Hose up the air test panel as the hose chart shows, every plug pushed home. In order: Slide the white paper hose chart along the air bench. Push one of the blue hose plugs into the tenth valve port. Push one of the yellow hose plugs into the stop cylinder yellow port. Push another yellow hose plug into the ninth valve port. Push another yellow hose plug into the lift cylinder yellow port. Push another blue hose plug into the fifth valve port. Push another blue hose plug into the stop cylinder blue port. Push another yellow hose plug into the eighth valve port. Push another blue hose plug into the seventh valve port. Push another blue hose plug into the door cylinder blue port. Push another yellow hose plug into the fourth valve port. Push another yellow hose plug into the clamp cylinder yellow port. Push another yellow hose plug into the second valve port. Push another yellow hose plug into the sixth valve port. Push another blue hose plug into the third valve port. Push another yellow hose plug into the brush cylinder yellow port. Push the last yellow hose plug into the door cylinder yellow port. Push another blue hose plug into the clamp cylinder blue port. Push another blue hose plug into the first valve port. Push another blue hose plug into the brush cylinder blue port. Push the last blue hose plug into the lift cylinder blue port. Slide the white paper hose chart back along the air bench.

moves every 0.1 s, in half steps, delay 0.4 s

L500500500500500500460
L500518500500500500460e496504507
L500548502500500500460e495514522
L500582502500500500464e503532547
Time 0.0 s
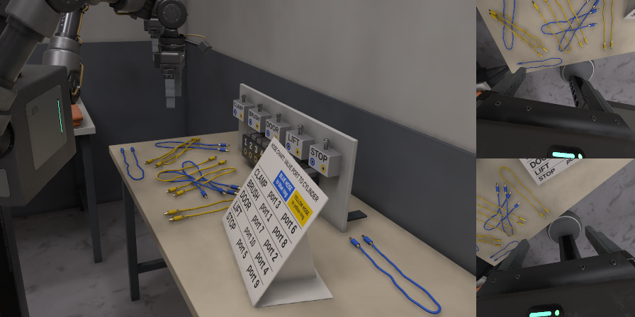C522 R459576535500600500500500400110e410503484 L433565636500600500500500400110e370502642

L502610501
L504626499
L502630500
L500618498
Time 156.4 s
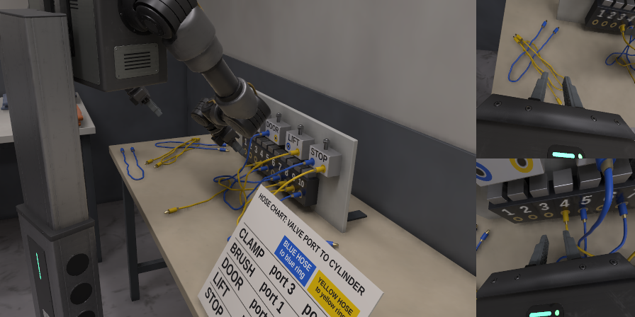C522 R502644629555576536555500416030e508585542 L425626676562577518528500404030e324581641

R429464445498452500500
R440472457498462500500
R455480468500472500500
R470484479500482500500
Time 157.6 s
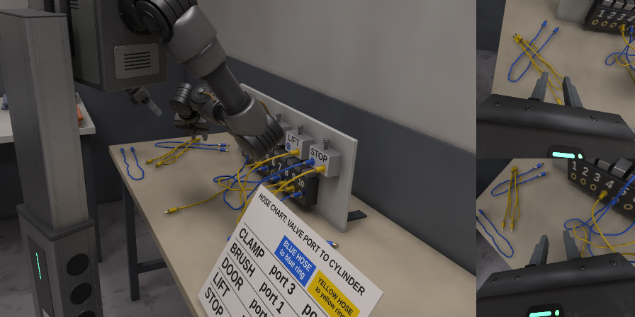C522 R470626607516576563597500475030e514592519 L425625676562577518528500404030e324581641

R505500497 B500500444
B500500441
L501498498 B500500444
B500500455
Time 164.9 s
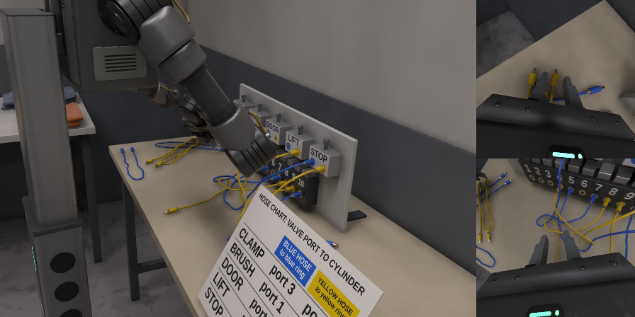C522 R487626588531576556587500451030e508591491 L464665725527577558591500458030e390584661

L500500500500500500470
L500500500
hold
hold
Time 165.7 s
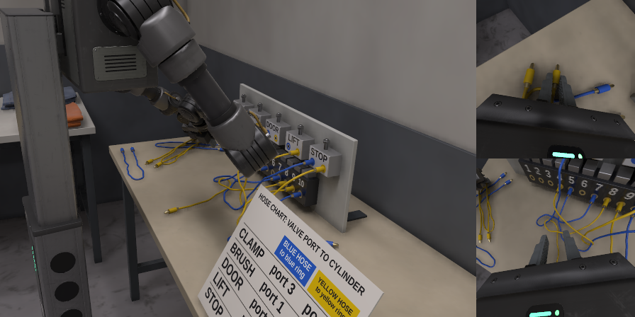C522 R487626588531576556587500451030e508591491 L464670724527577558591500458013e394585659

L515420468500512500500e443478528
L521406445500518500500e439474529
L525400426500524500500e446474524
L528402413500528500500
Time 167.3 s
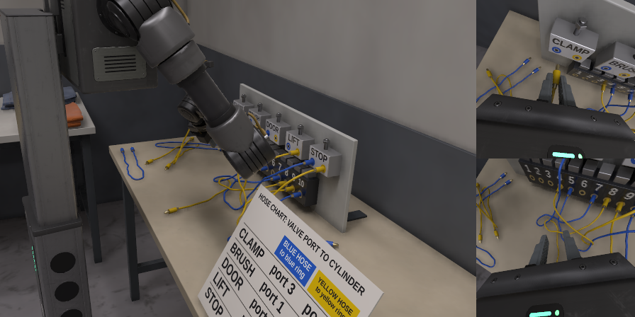C522 R487626588531576556587500451030e507592491 L485616673555576533551500414013e383578667

L508514500
hold
hold
hold
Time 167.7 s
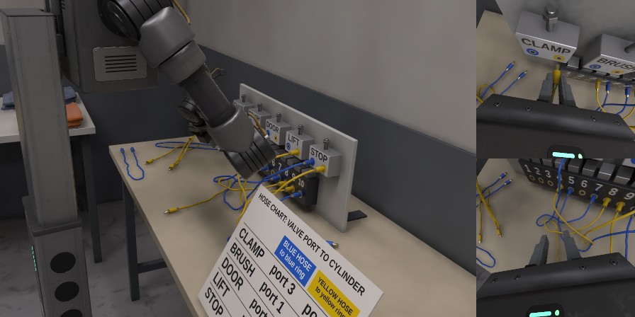C522 R487626588531576556587500451030e507592491 L494623669558577527542500409013e390581664

hold
L500500500
L502504501502500493500
L505506503507500486500
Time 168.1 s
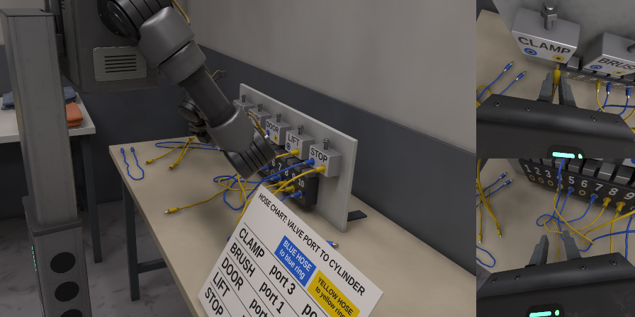C522 R487626588531576556587500451030e507592491 L495624669558577527542500409013e390582663

L505504505508500484500
L505502505505500488500
L508500506503500495500
L510500506
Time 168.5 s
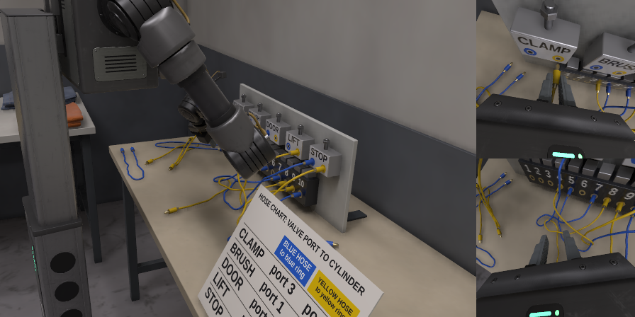C522 R487626588531576556587500451030e507592491 L495625669561574528542499409013e389582663

L514500505
L511500503
L509498504
L512500505
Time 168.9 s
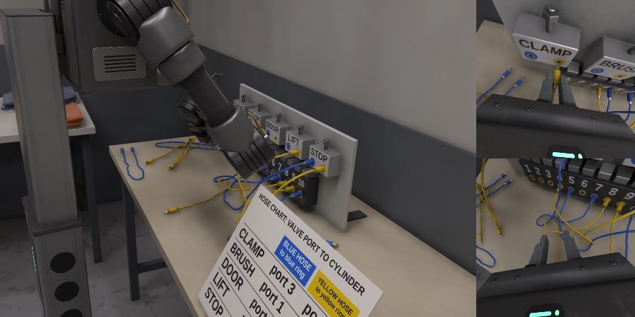C522 R487626588531576556587500451030e507592491 L497625670566569530542500409013e385583662

L512500507
L514500507
L514500507
L514500507
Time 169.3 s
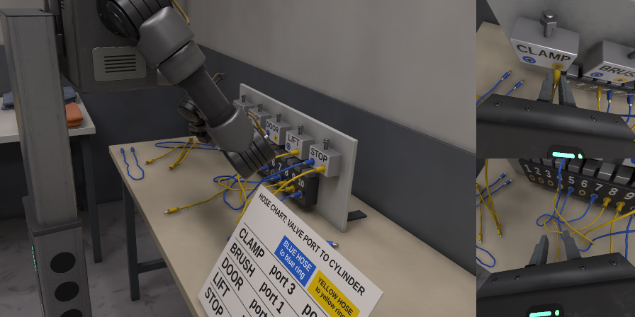C522 R487626588531576556587500451030e507592491 L499625671565569530542500409013e387584662

L516500508
L521500509
L519500510
hold
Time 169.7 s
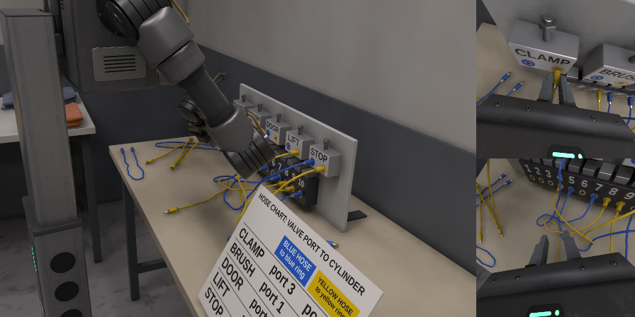C522 R487626588531576556587500451030e507592491 L500625672565570530542500409013e389584661

hold
hold
L507500504
L500500502
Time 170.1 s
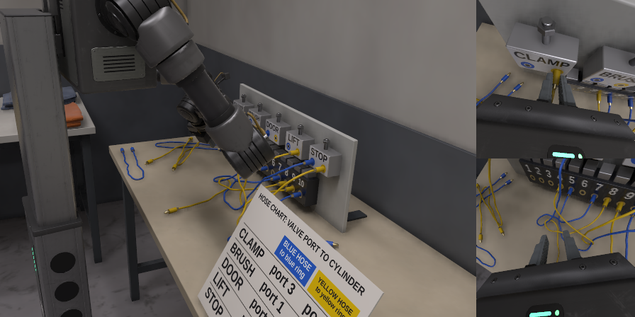C522 R487625588531576557587500451030e507592491 L501625672565570530542500409013e390584661

L500500500
hold
hold
L502498500500500498517
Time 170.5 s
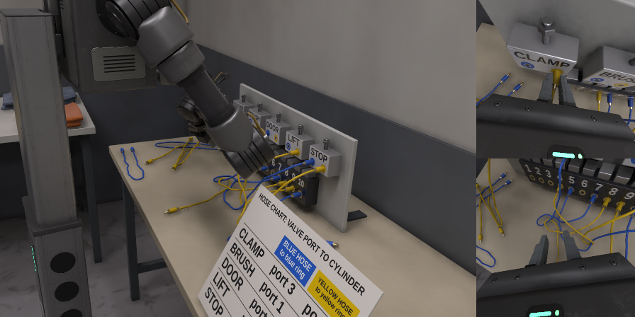C522 R487626588531576556587500451030e507592491 L501625672565570530542500409013e390584661

hold
hold
hold
hold
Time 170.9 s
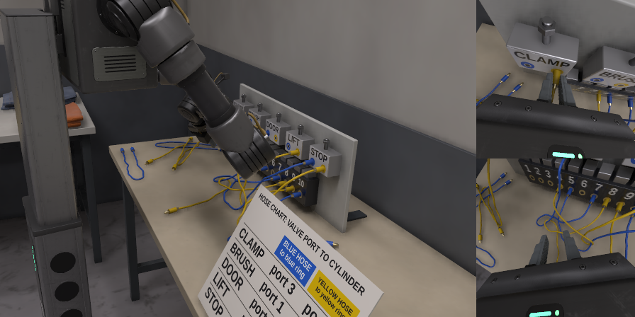C522 R487626588531576556587500451030e507592491 L501625672565569530542500409013e389584661

hold
L485494499500504502500
L463478501500508502500
L438470499500522502500e439460538
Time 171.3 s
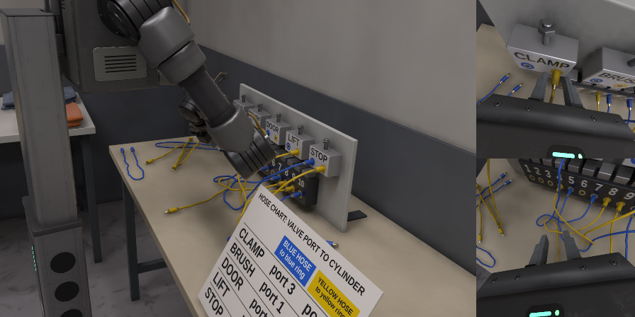C522 R487626588531576556587500451030e507592491 L501625672566569530542499409030e389584661

L416476494499542504500e415438550
L408490488498554507500e415428548
L421504482498560507500
L437512477498566509500
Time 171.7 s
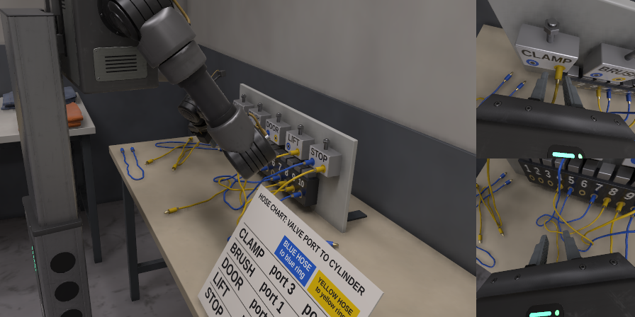C522 R488626588531576556587500451030e507592491 L496622672567569527538500407030e386582663

L448514474500568508500
L452514473500566508500
L449516469502566508500
L447514468503568505500
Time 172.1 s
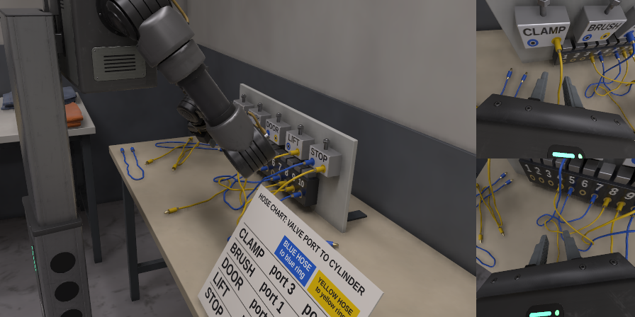C522 R487626588531576556587500451030e507592491 L478621669569573499497501400030e369569672

L442510465504568507500
L439510463504568507500
L437514462503566505500
L437524462505566505500e536486512
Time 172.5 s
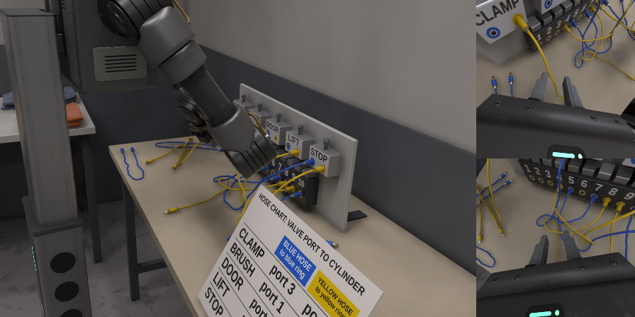C522 R487626588531576556587500451030e507592491 L467624663556576468450501414030e368561677

L442536465507568504500e547482513
L450556471507566504500e560486510
L460580481507558502500e570504501
L475590490504548501500
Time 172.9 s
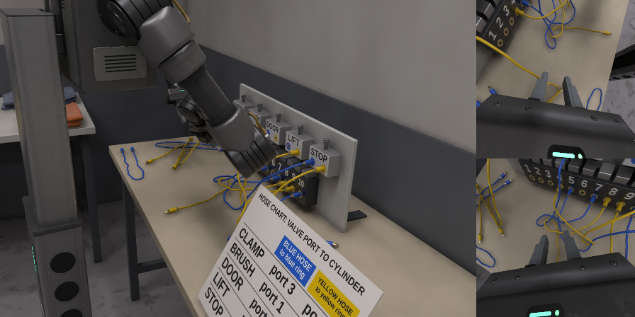C522 R487626588531576556587500451030e507592491 L454627655532580448414500448030e373557680

L484588496504534501500
L491572498504520501500
L496552499504512501500
L498530499502506500500
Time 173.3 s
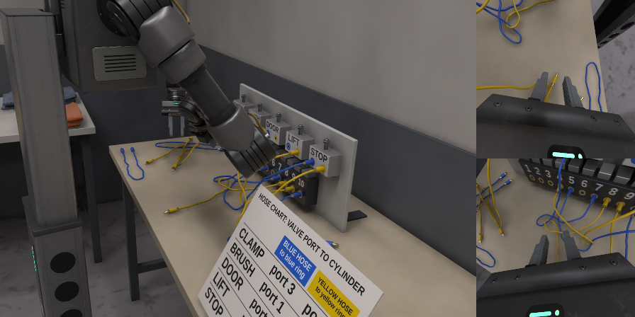C522 R487626588531576556587500451030e507591491 L444642650505583444400500492030e385555682

L500512498
hold
hold
L500500500
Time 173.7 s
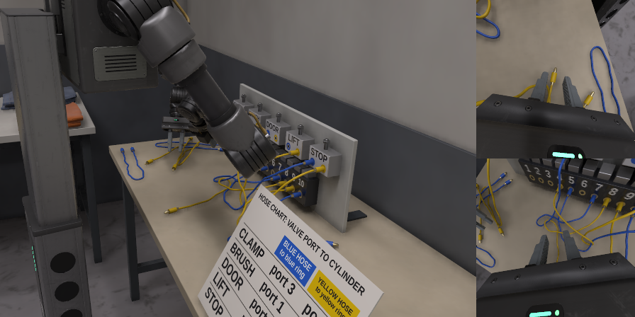C522 R487626588531576556587500451030e507591491 L442656649496584445400500507030e396562677

L500512498500502500489
L499534496500506500500
L501550496
L501556498
L500546500
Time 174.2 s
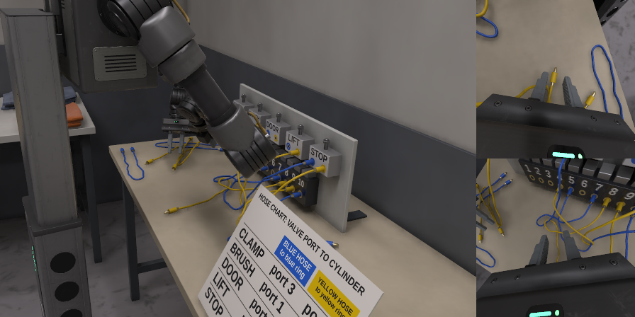C522 R487626588531576556587500451030e507591491 L442657649496584446400500507030e396563677

L500526500
L502512500
L502504501
L504502499502500500511
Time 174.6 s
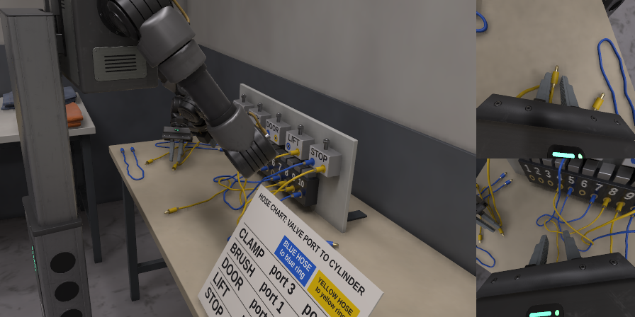C522 R487626588531576556587500451030e507591491 L442666648495584445400500510019e402568673

L506502499
L506502499
hold
L500500500
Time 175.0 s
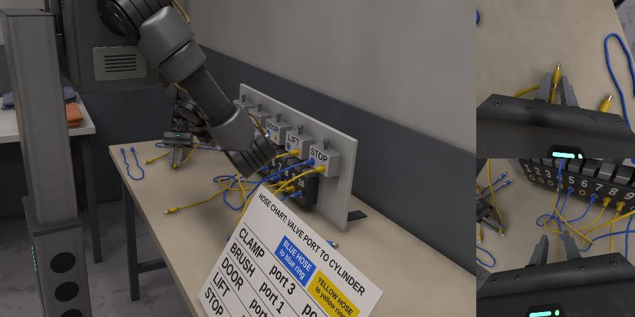C522 R487626588531576556587500451030e507591491 L442670648495584446400500510019e404570671

L498500500
hold
hold
L498502499500500500470
